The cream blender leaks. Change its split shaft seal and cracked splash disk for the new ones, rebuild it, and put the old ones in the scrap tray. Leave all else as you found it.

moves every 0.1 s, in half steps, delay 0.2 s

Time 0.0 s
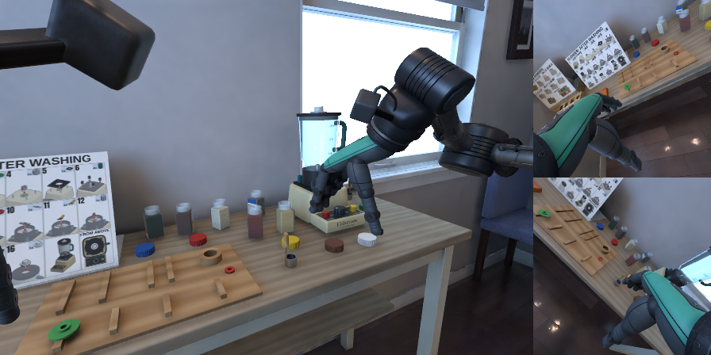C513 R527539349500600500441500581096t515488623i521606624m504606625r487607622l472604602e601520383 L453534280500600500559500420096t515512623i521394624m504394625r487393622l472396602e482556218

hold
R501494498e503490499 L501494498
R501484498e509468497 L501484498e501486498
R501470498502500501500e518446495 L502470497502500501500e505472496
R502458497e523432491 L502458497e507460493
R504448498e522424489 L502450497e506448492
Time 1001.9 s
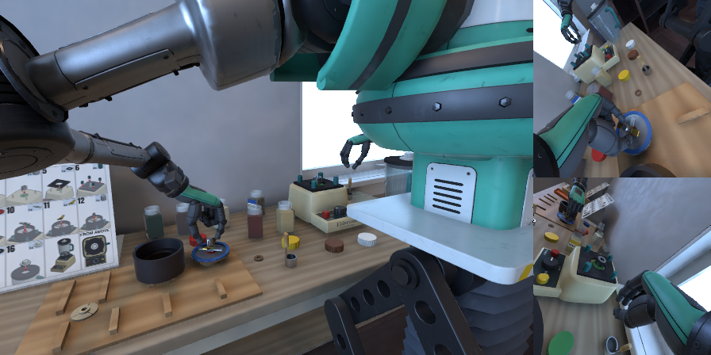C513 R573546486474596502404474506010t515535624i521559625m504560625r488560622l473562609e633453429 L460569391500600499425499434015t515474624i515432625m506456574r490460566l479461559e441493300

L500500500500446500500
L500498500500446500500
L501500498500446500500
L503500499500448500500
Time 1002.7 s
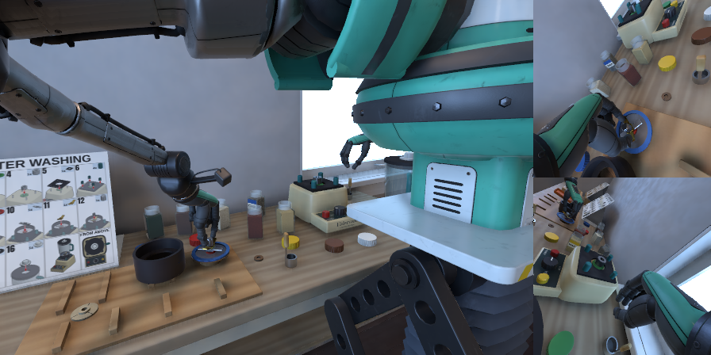C513 R573546486474596502404474506010t515535624i521559625m504560625r488560622l473562609e633453429 L461569391500600499486499401015t515474624i515432625m506456574r490460566l479461559e440480296

L499498502500444500500
L499500502502444501500
L499498502502446501500
L500498500499446502500
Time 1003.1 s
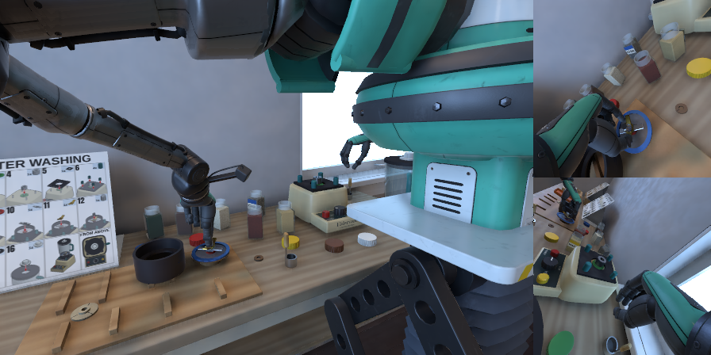C513 R573546486474596502404474506010t515535624i521559625m504560625r488560622l473562609e634453428 L461569392501600499523499403015t515474624i515432625m506456574r490460566l479461559e441484296

L500500500499446502500
L502500501499446502500e518566510
L500500500500446500500e521566515
L500500500500448500500
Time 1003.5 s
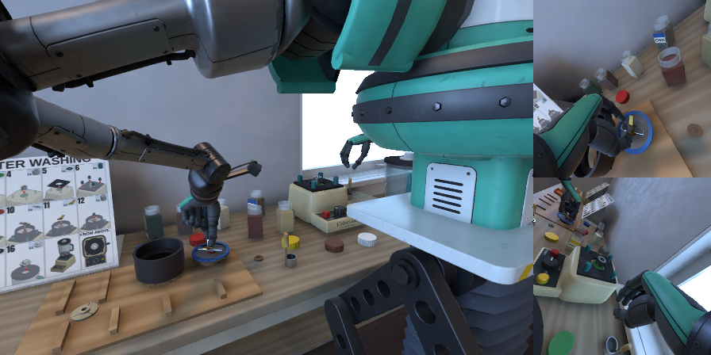C513 R573546486474596502404474506010t515535624i521559625m504560625r488560622l473562609e633453429 L461569392500600500558500418015t515474624i515432625m506456574r490460566l479461559e444496296

L501502498499448502500
L500500500499446502500
L500502500497446501500
L500504500497448501500
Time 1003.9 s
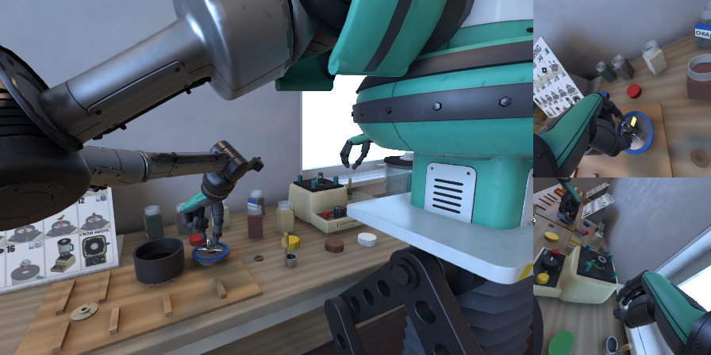C513 R573546486474596502404474506010t515535624i521559625m504560625r488560622l473562609e633453429 L461569392500600500583500445015t515474624i515432625m506456574r490460566l479461559e449510300

L502504501499448502500
L503502499500452500500
L503502499500464500500
L500502500499476502500
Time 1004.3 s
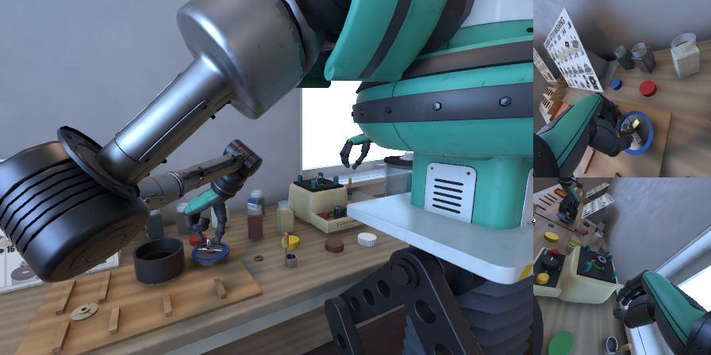C513 R573546486474596502404474506010t515535624i521559625m504560625r488560622l473562609e633453429 L461569392500600500598500479015t515474624i515432625m506456574r490460566l479461559e457521307

hold
L500500500500496500500
hold
hold
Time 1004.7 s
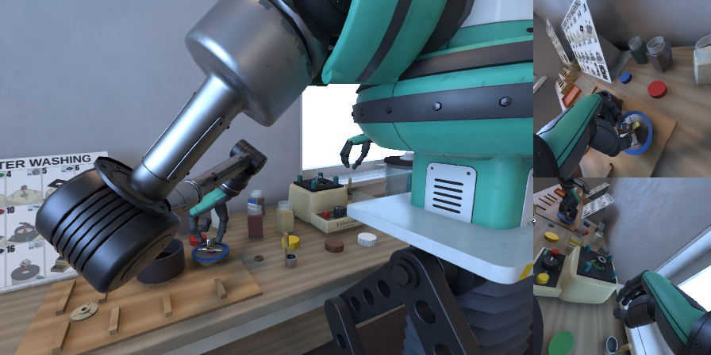C513 R573546486474596502404474506010t515535624i521559625m504560625r488560622l473562609e633453429 L461570392500600500600500494015t515474624i515432625m506456574r490460566l479461559e459524310

hold
Lt500496500i500504500
L499502502
Li500504500
Lt500497500i500505500
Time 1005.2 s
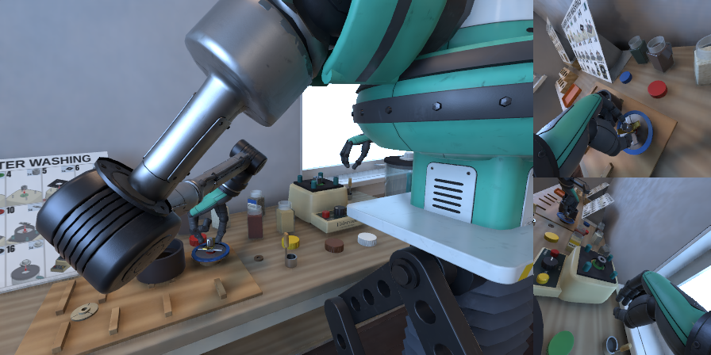C513 R573546486474596502404474506010t515535624i521559625m504560625r488560622l473562609e633453429 L461570392500600500600500494011t515471624i515434625m506456574r490460566l479461559e459524309

L502500501500504500500
L502500501500510500500t500497500i500505500
L500500500500522500500t500497501i500501500
L500498500500536500500
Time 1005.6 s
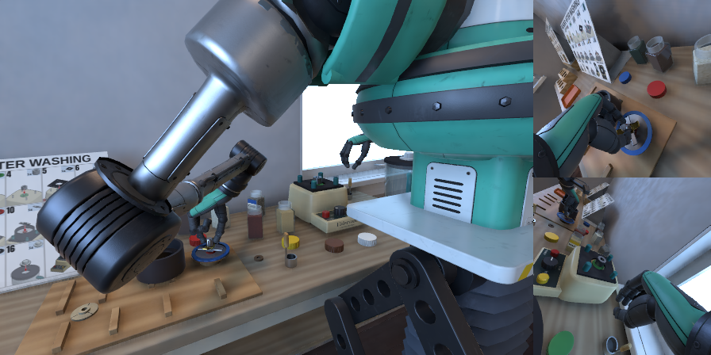C513 R573546486474596502404474506010t515535624i521559625m504560625r488560622l473562609e633453429 L461570393500600500599500489006t515468624i515439626m506456574r490460566l479461559e459524309

L500498500500546500500t500498500i501505499
L499500497500552500500t501491496i502512496m500500498r500500498l500499498
L499502497501554498500t501484493i503519493m500500497r500500497l501500497
L501502498499554497500t501481493i503520493m500500497r500500497l501500497
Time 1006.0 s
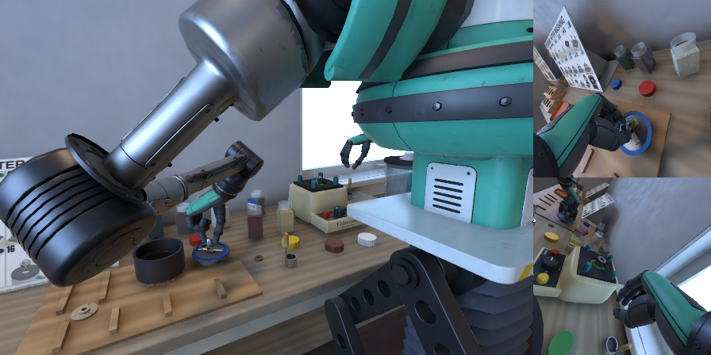C513 R573546486474596502404474506010t515535624i521559625m504560625r488560622l473562609e633453429 L461570393499600500593500463004t515467625i516440625m506456573r490460565l479461559e453517303

L500500500500554500500i503518493m500500497r500500497l501500497
L500500500500554500500m500500497r500500497
L500500500501554498500m500500497r500500497l500500498
L500500500501552498500m500500497r500499497l500500498
